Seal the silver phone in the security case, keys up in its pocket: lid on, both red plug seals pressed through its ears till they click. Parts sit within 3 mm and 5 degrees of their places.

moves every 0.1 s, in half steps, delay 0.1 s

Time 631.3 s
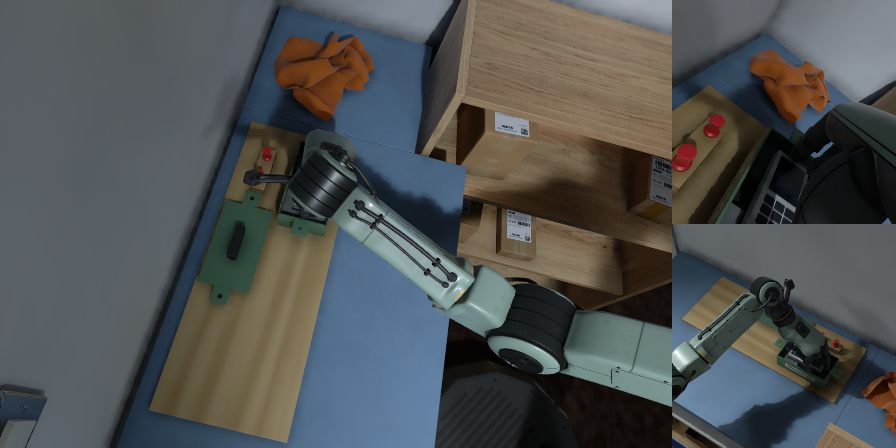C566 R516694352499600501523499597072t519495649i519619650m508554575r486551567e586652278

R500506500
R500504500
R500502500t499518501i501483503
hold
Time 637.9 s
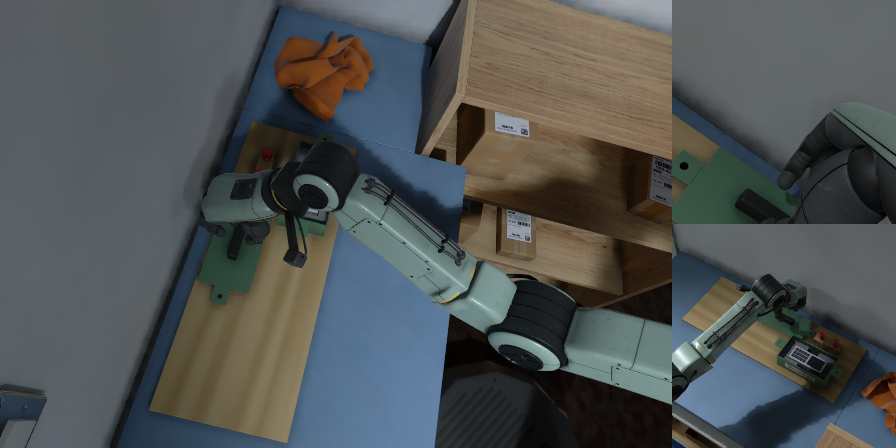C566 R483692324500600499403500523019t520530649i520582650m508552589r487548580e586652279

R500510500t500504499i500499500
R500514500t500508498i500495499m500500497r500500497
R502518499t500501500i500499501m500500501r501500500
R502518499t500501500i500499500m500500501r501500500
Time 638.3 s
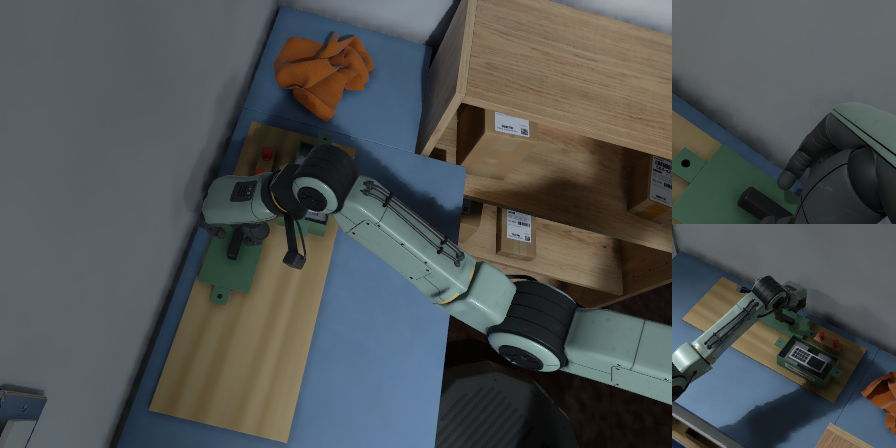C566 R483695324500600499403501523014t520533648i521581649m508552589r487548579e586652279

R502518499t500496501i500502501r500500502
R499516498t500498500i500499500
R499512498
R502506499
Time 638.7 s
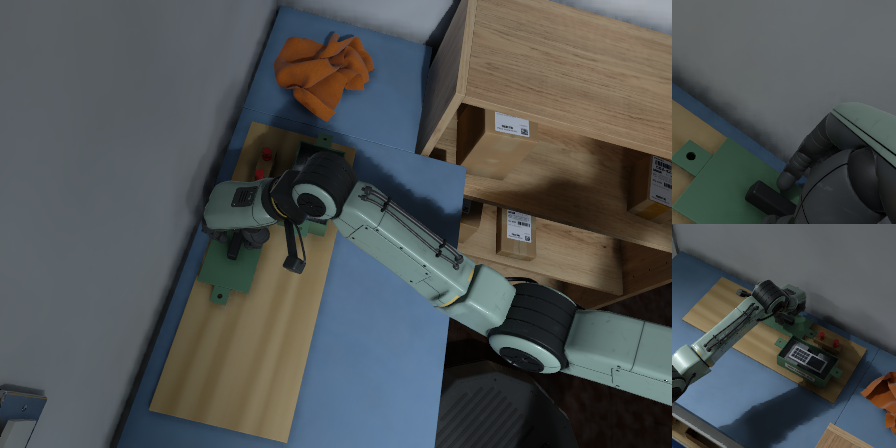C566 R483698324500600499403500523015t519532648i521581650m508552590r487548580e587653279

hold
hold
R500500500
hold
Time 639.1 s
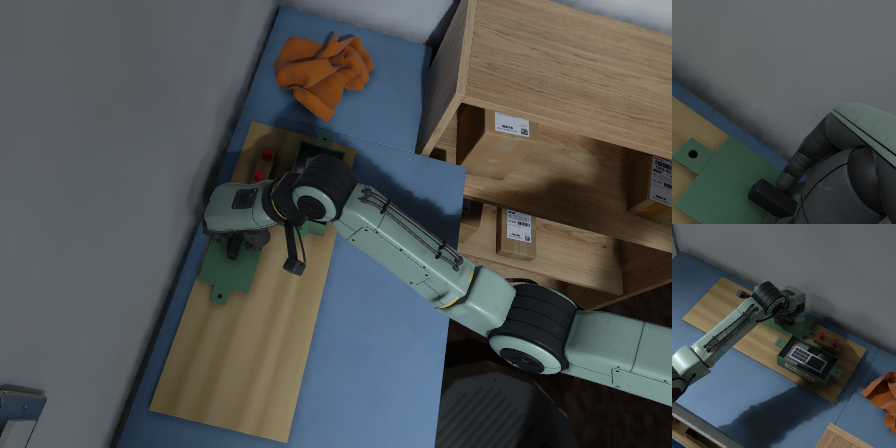C566 R483699324500600499403500523015t519532648i521580650m508552590r487548580e587654278

Rt500501500i500498500
Rt500504500i500495500
Ri500495500
Rt500504500i500495500
Rt500503500i501495500
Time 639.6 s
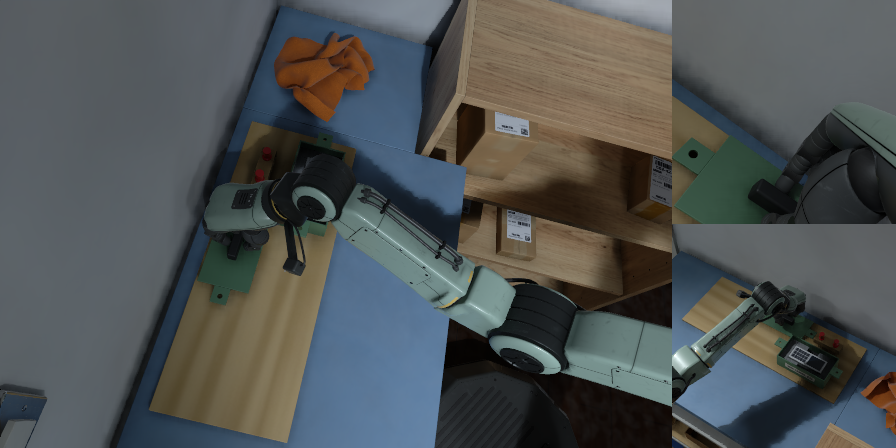C566 R483699324500600499403500523010t520535648i521576650m508552590r487548580e587653278

Rt500503500i501495500
Rt500503501i500499500
Rt500503500
Rt500504500
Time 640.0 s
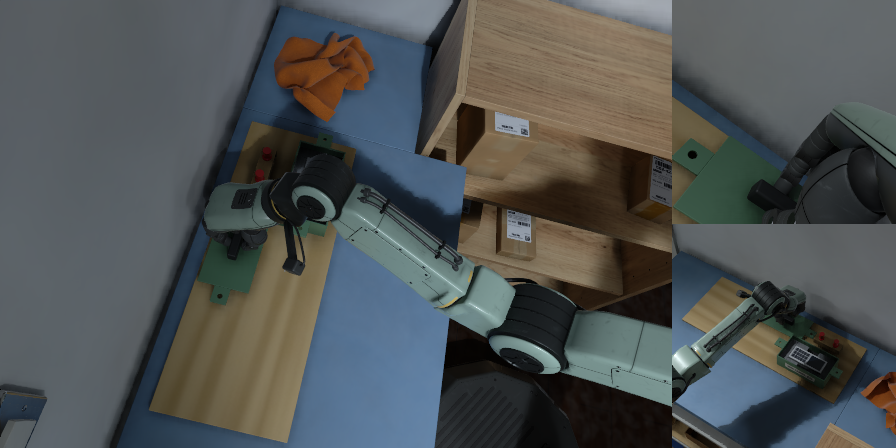C566 R483699324500600499403500523005t520538649i521573651m508552590r487548580e587653278

Rt500505500
hold
Rt500503499i501494499r500500499
Rt501511496i502485496m500500497r500500497
Rt502519493i504477492m500499496r500500496
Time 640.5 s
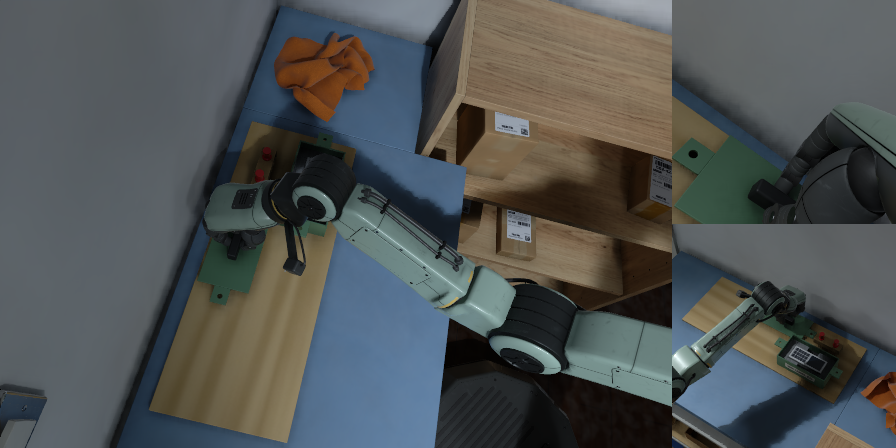C566 R483699324500600499403500523002t520542649i521573651m508552590r487548580e587653278

Rt502521492i504477491
Rt502522492i504476491m500500496r500500496
Ri504477491m500500496
Rt502522492m500500496r500500497
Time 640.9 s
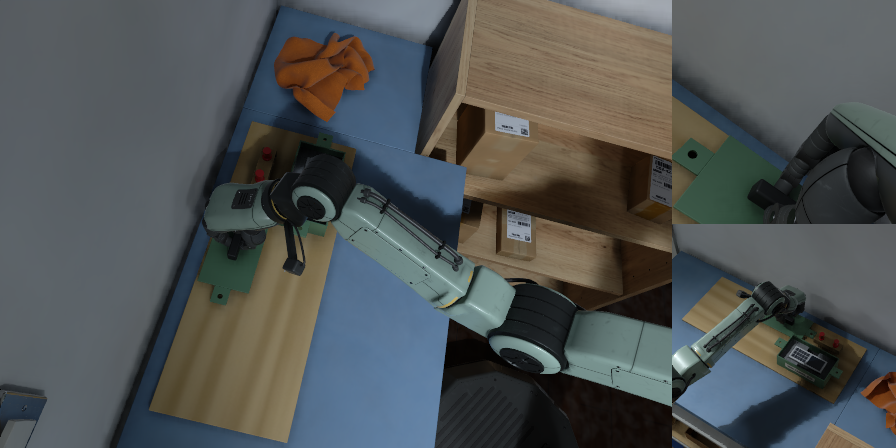C566 R483699324500600499403500523000t520542648i521571650m508552585r487549575e587653278

Rm500500496r500501497
hold
R501498502m500500496r500501497
R501494502
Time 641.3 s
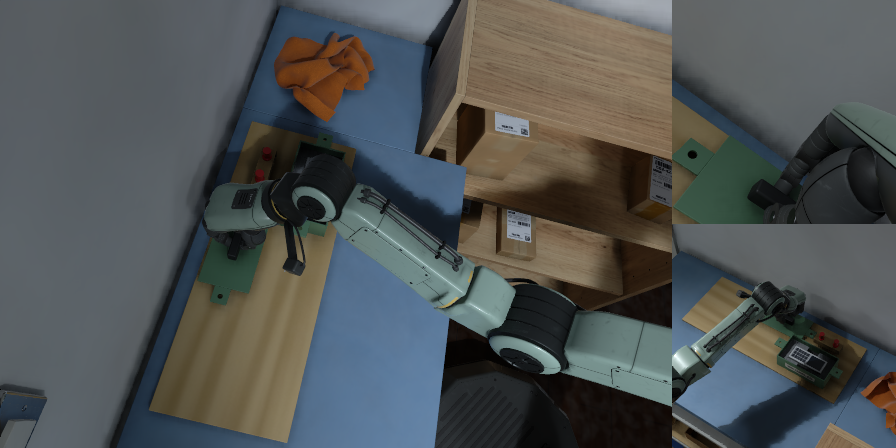C566 R483699324500600499403500523000t520542648i521571650m508552580r487549571e587654278

R501486502m500500497r500501497
R498480501
R498472501m500501498r500501498
R500466500
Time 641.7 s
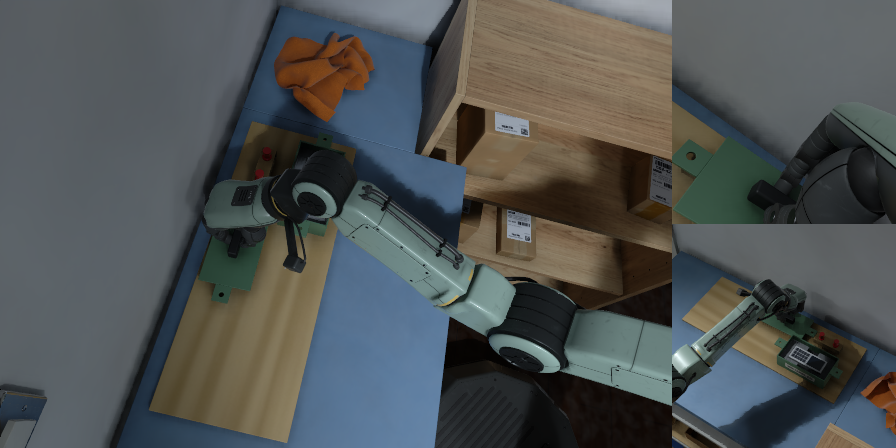C566 R483697324500600499403500523000t520542648i521571650m508552577r487550568e587653279

R502462499
R502458499
R504454502
R508452507
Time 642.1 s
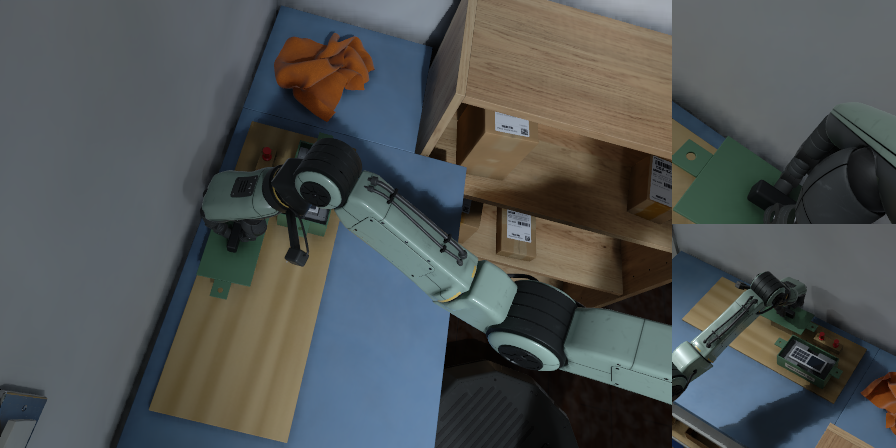C566 R483688324500600499403500523001t520542648i521571650m508553576r487551568e586652279

R519460516
R531468525
R539482533
R542492536
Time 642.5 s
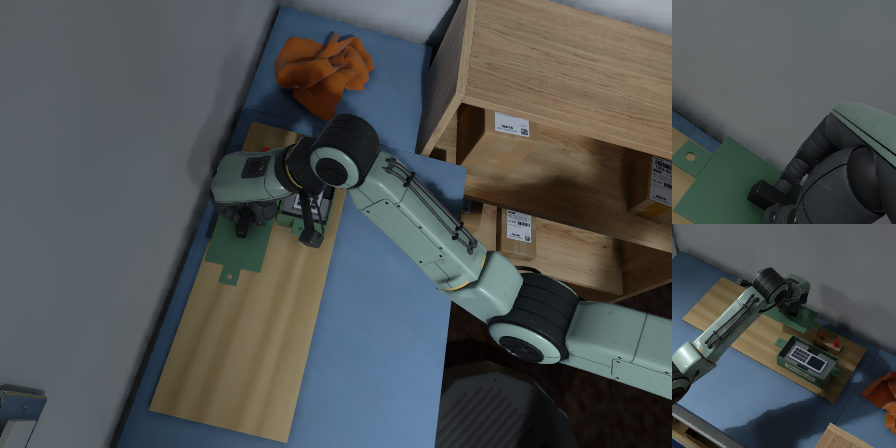C566 R488681328500600499403500523001t520542648i521571650m508553576r487551568e587651282

R544498540
R544498540
R546498538
R543498535
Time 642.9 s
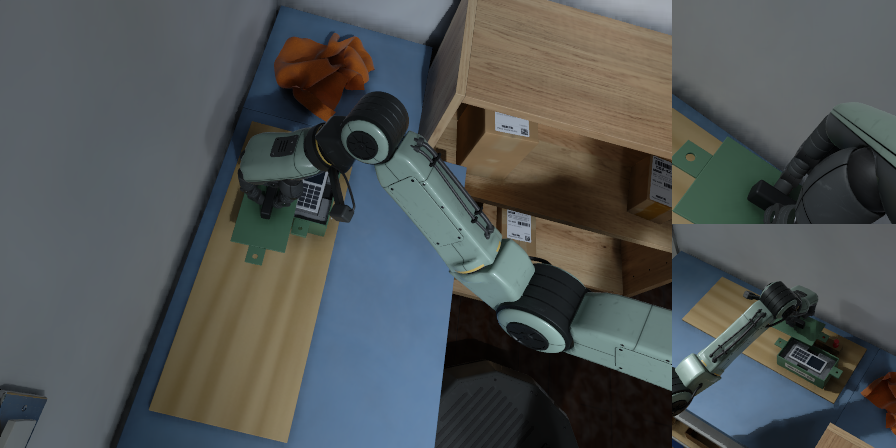C566 R497680337500600499403500523001t519542648i521571650m508553576r487551568e592653286

R540498535
R539496536
R539498533
R538500532
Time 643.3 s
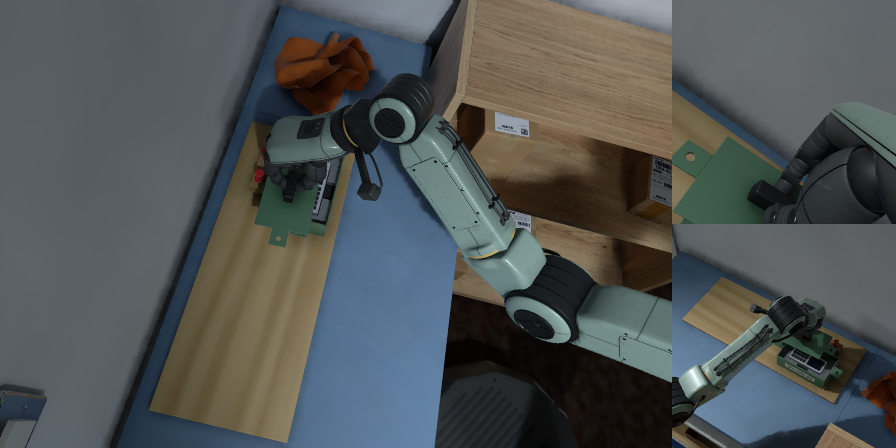C566 R506680345500600499403500523001t519542648i521571650m508553576r487551568e596655289

R536502528
R532502526
R527506523
R520510517
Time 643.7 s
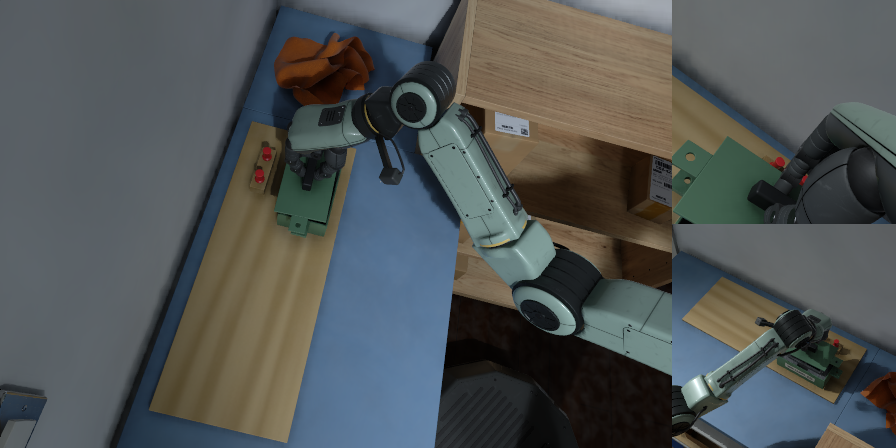C566 R514681351500600499403500523001t519542648i521571650m508553576r487551568e601656292

R513514511
R505514504
R500512500
R499506498
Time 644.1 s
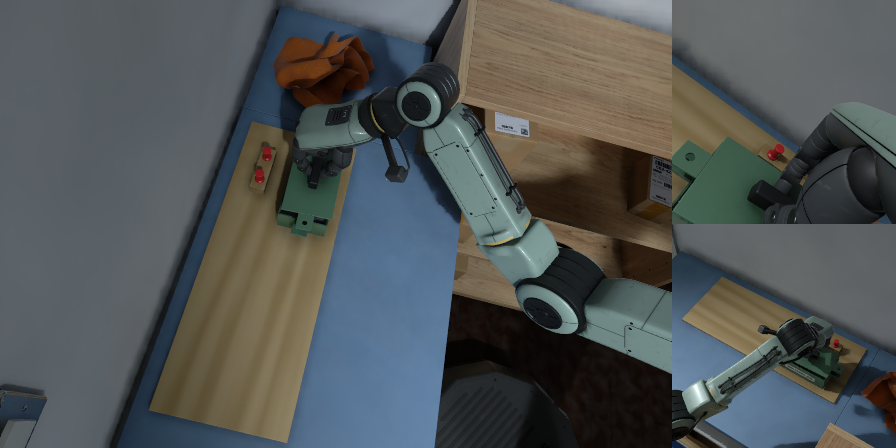C566 R516684353500600499403500523001t519542648i521571650m508553576r487551568e603657293

R499502498t504522492m500501500r499501500
hold
hold
hold
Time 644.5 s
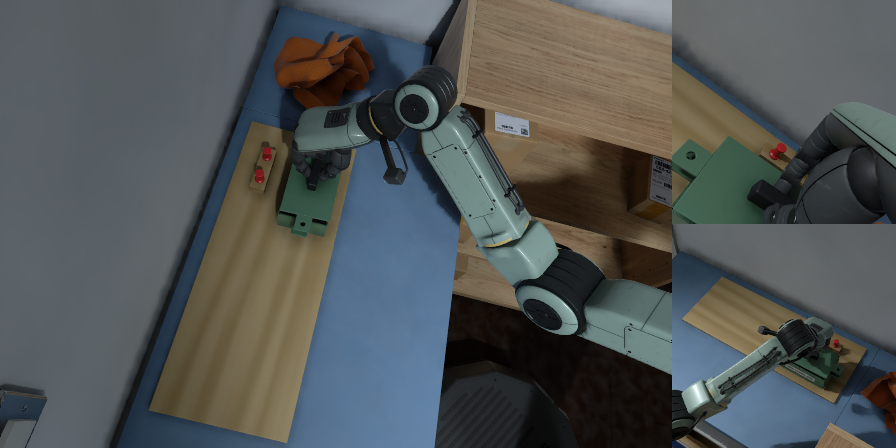C566 R516685353500600499403500523001t520542648i521571650m508554576r486552567e603657293

R500498500503502500500
R499498498
R498500497501502502500
R499504498500504503500
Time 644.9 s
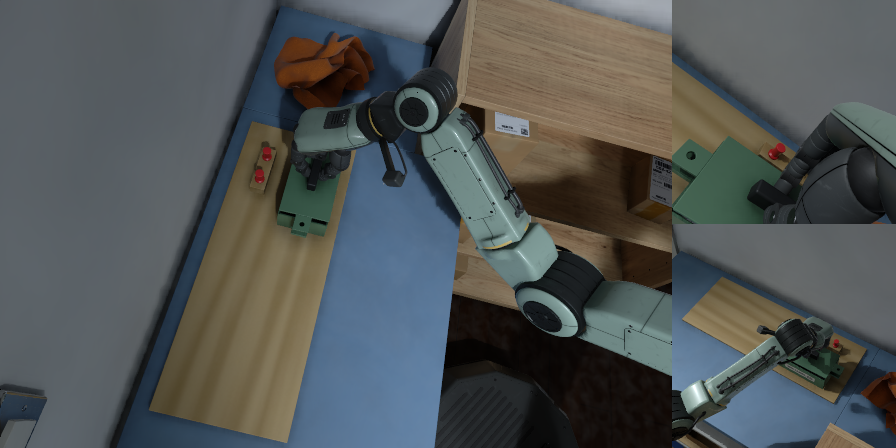C566 R516685353500600500403500524001t520542648i521571650m508554576r486552568e603658292

R500504497
R500500497501502502500
R499498498
hold
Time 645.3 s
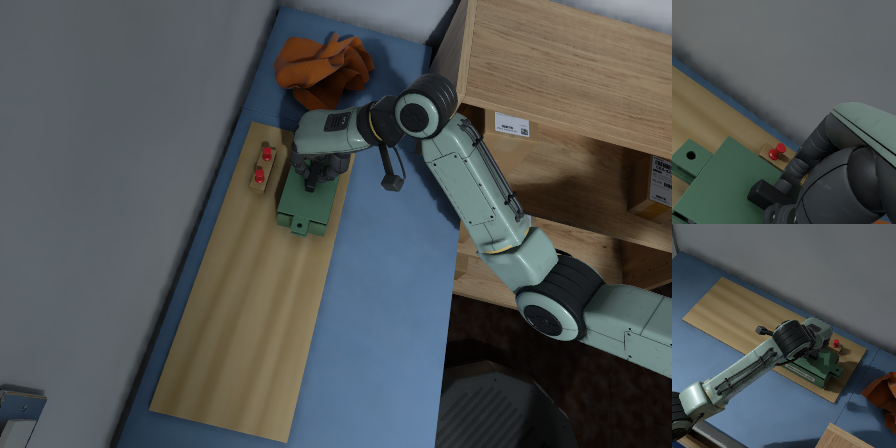C566 R515686352498600500403498526001t520542648i521571650m508554576r486552568e603659291

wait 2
R503498500
hold
R503500500
hold
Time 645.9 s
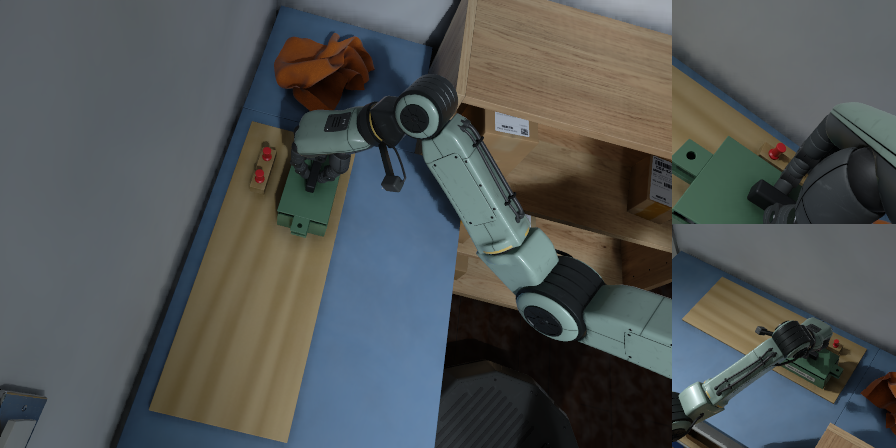C566 R515686352498600500403498526001t520542648i521571650m508554576r486552568e604660291

hold
hold
R502498499
R503498500500498500500
hold
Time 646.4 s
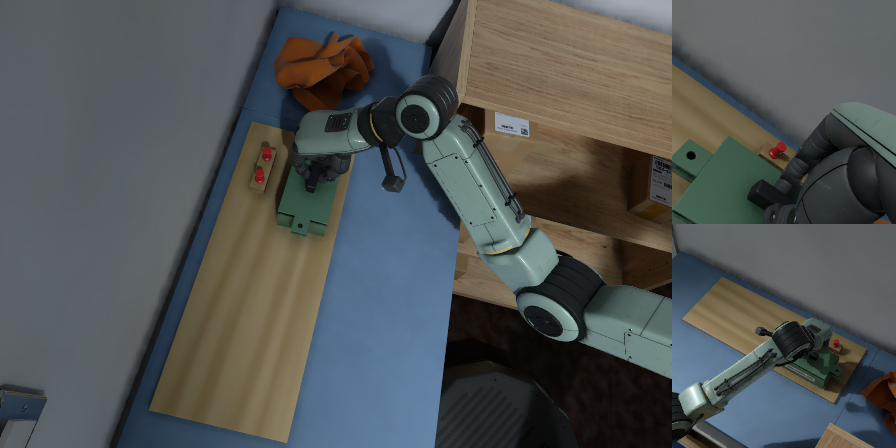C566 R516687352498600500403498526001t520542648i521571650m508554576r486552568e604660291

hold
R500500500
hold
R500500497
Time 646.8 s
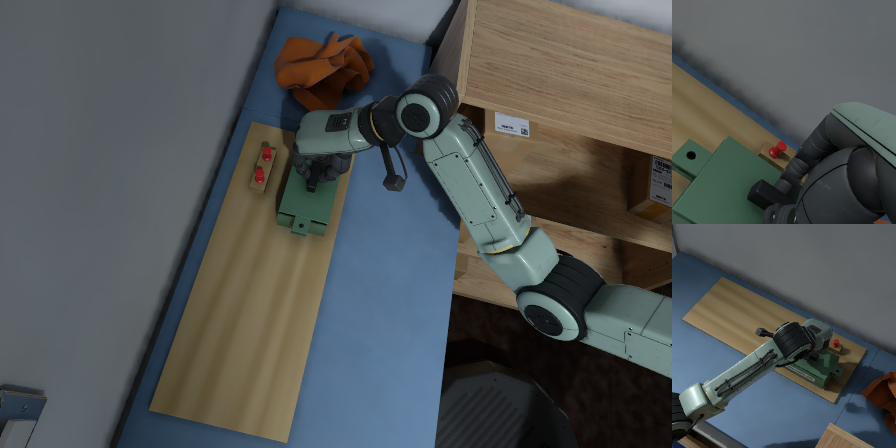C566 R516687353498600500403498525001t520542648i521571650m508554576r486552568e604660291

R500502497
R500504500
R500504500
R500504500
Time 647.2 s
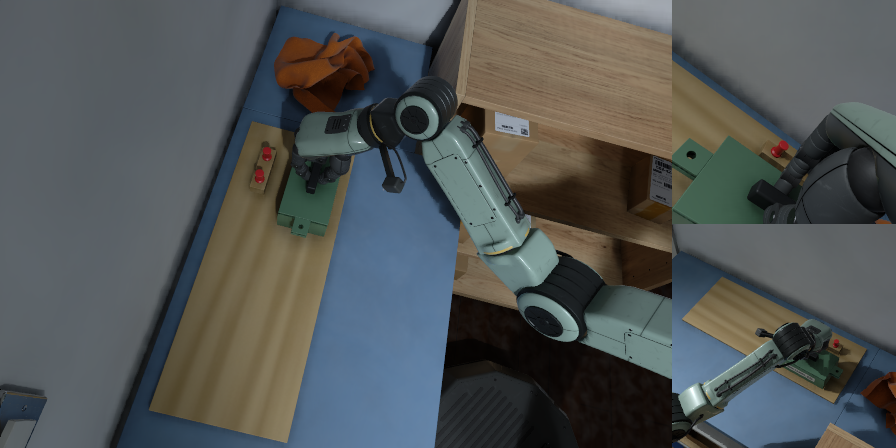C566 R516688352498600500403498525001t520542648i521571650m508554576r486552568e604660291

hold
R500500500
R500500500
hold
hold
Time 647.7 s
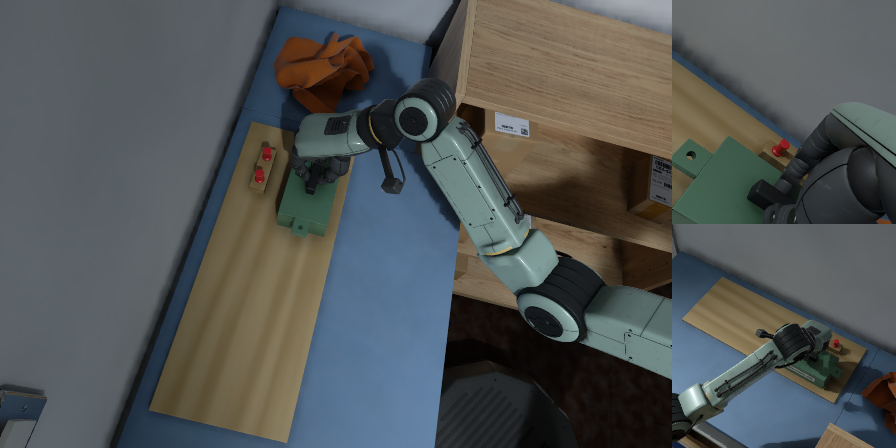C566 R516689352498600500403498525001t520542648i521571650m508554576r486552568e604660291

R502500499
hold
R502502499
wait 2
R500504500t502511496i502488496
Rt500499500i500499500
Ri500501500
hold
Rt500499500i500501500
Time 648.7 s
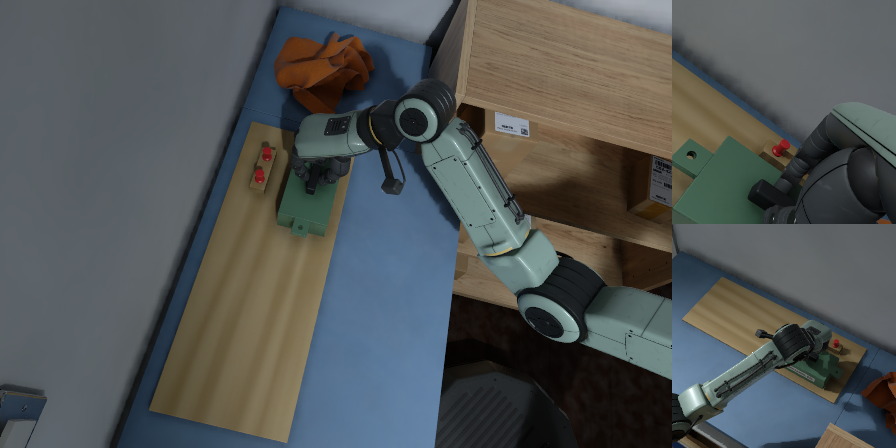C566 R516689352498600500403498525004t520541649i521573651m508554576r486552568e604660291

hold
Rt500495500i499504500m500500501r500500501
Rt500494500i499506499m500501504r500498505
Rm500499508r501497508
Ri500502500m500499505r501497508
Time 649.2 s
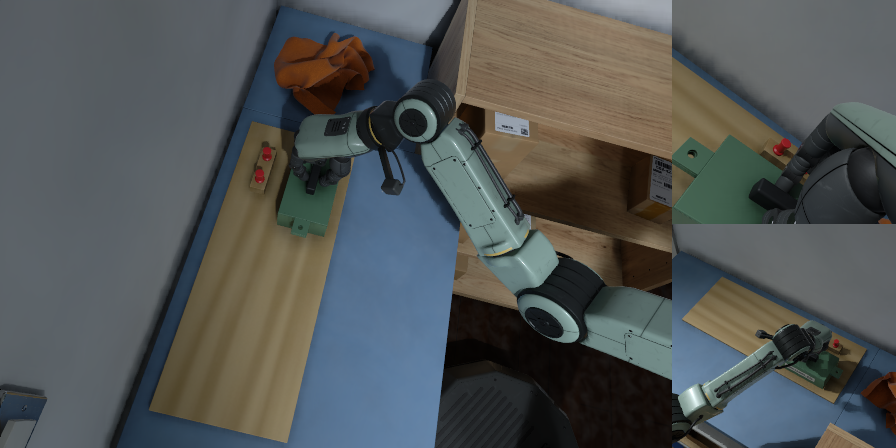C566 R516689352498600500403498525009t520537649i521577650m508554577r486551569e604660291

Rm500498507r500499506
Rm500499506r500500504
Rm499500506r500500503
hold
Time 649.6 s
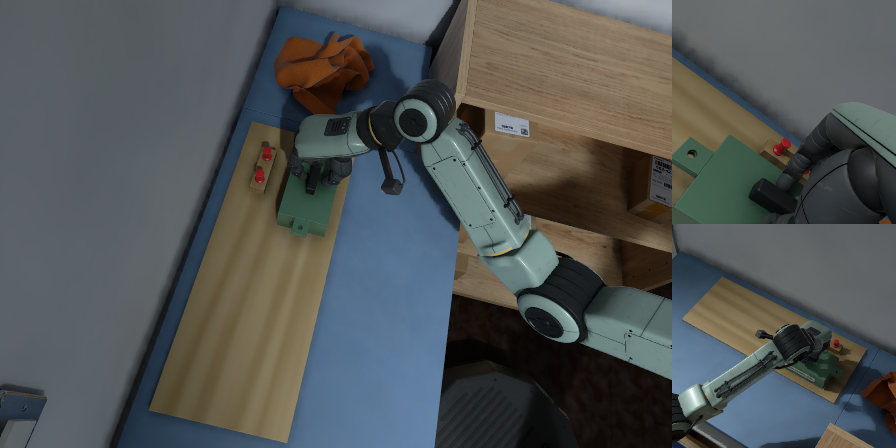C566 R516689352498600500403498525012t519534648i521579650m508552586r486549578e604660291

hold
R502498499m500500501
R502494499
R500490500
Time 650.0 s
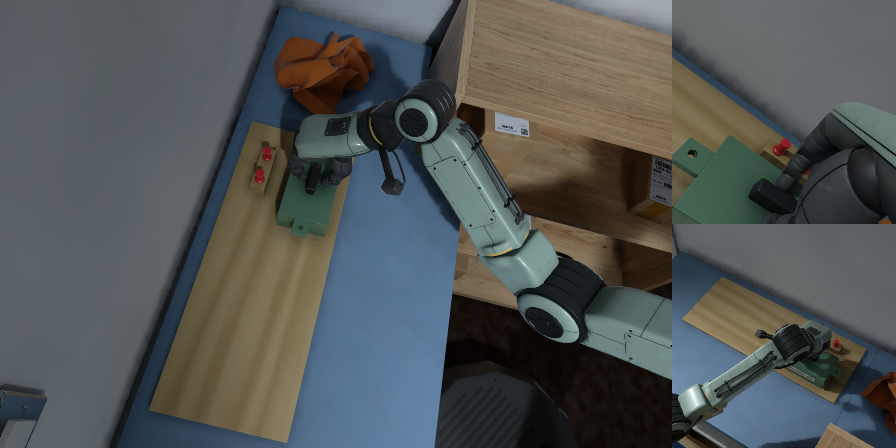C566 R516689352498600500403498525012t519534648i521579650m508553589r487548579e604660291

R498484501
R500478500
R500472500
R495470504
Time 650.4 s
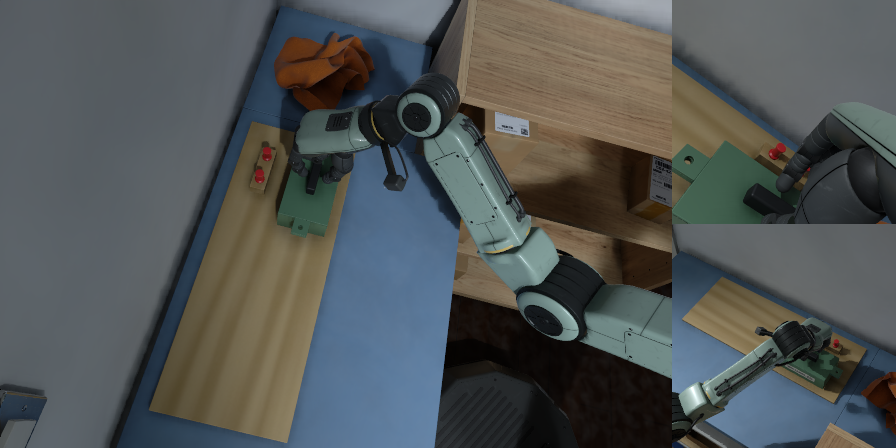C566 R516685352498600500403498525012t519534648i521579650m508552590r487548579e604660291

R486470508500502500500
R479478515
R471488521501502502500
R466496528
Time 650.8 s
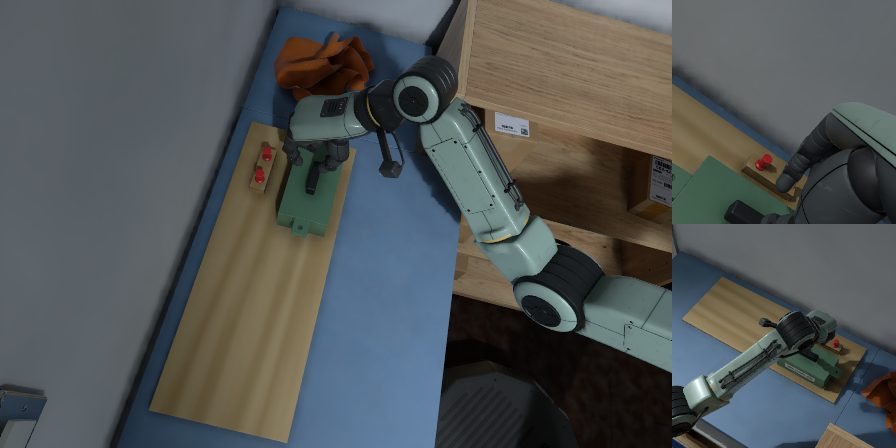C566 R512680355498600500403498526012t519534648i521579650m508552590r487548579e601655294

R462498530500502503500
R462500530
R462500530502502503500
R462500530502504503500
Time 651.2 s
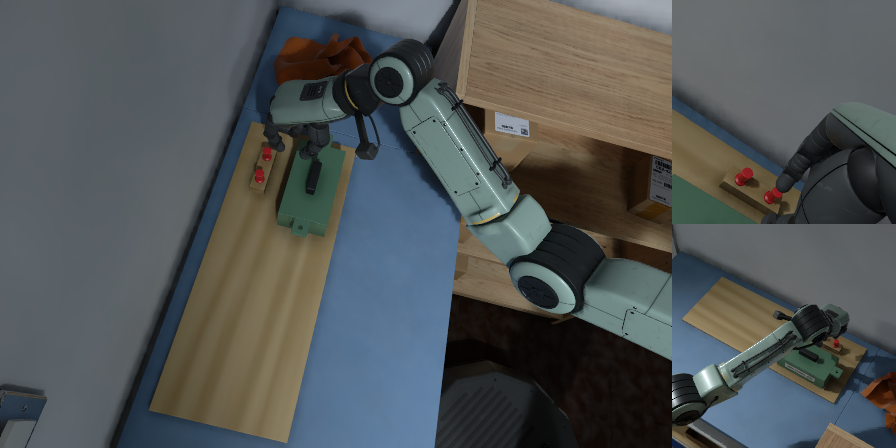C566 R504680361497600500404497527012t519534648i521579650m508552590r487548579e596647298

R461502528
R465506526502502503500
R469514522502502503500
R479524515501504504500
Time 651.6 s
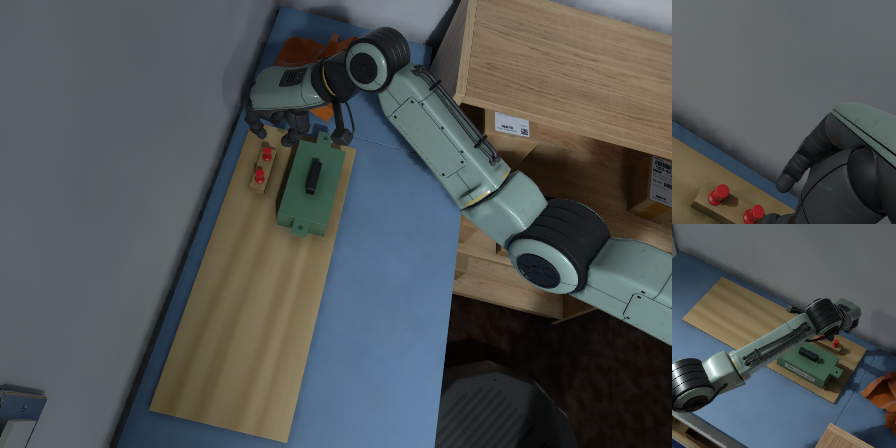C566 R496681367496600500404496529012t519534648i521579650m508552590r487548579e591636302

R488528507
R497530502
R498528501
R500524500
